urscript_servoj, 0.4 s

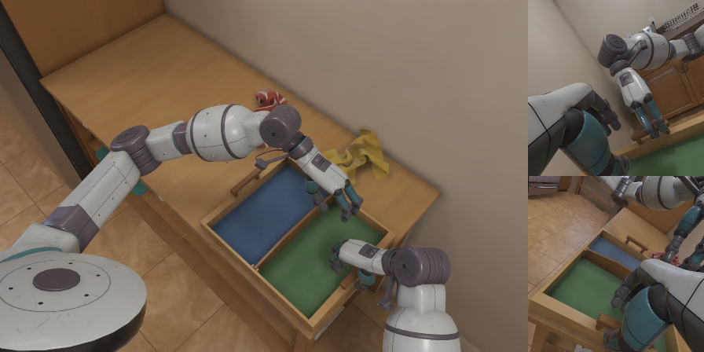R joints 88 50 -35 107 100 -90 -39, 673 -211 103, -1 3 -100, 5 100 3, 40, tips 21 28 153, 30 88 155, 6 88 155. L joints 110 31 -58 98 98 -62 -20, 742 -91 202, 4 -33 -94, -15 93 -34, 46, tips 21 -25 153, 30 -91 155, 6 -91 155. Torso joints 285. Base. Camera 227 -364 1114, 41 42 -81, 70 -71 -1
servoj([1.5434, 0.8717, -0.6086, 1.8621, 1.7463, -1.5753, -0.6794]) # right
rq_move(169) # right
set_thumb([0.021, 0.028, 0.153]) # right
set_index([0.030, 0.088, 0.155]) # right
set_middle([0.006, 0.088, 0.155]) # right
servoj([1.9136, 0.5351, -1.0044, 1.7190, 1.7121, -1.0786, -0.3548]) # left
rq_move(157) # left
set_thumb([0.021, -0.025, 0.153]) # left
set_index([0.030, -0.091, 0.155]) # left
set_middle([0.006, -0.091, 0.155]) # left
set_torso([0.285])
set_base([0.000, 0.000, 0.0000])

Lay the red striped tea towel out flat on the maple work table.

servoj([1.5856, 0.8615, -0.6018, 1.8524, 1.7648, -1.6070, -0.6539]) # right
servoj([1.9508, 0.5950, -1.0741, 1.8391, 1.4477, -0.9881, 0.0415]) # left
rq_move(156) # left
set_thumb([0.022, -0.024, 0.153]) # left
set_index([0.030, -0.090, 0.155]) # left
set_base([0.000, 0.000, 0.0001])
